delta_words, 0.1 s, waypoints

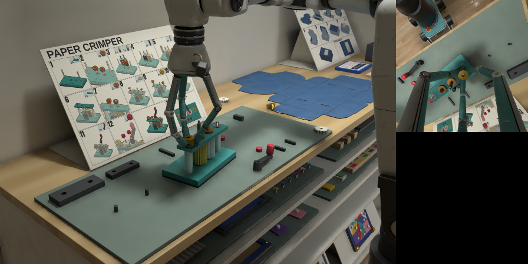R -22 378 831, -1 100 -1, -98 -1 22, 19, tips 0 -14 198, 19 7 199, -11 9 198. Base. Camera 485, 0 40 92, 100 1 0

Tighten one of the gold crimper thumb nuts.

R cw 1 close 4t501521492i463495486m522479488 B500500500
